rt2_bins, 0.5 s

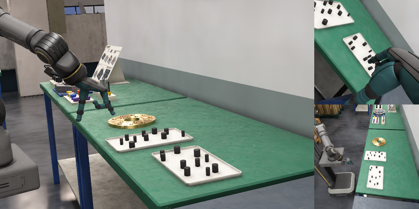R 309 -245 198, 0 0 -100, 100 0 0, 61, tips 13 -11 103, 13 89 104, 5 37 63. Base. Camera -104 -1263 441, 50 84 -20, 85 -52 -5

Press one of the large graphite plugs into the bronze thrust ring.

0 128 128 87 128 128 128 63 128 128 128 128 128 128 128 128 128 128 128 128
